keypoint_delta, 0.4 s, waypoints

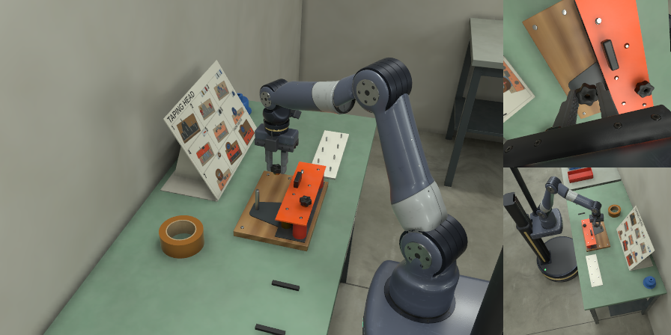R 62 849 1193, 2 100 -5, 92 -4 -40, 31. Base. Camera 997, -1 58 81, 100 1 0

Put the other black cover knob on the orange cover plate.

R571500551522498486468501532 B500500500
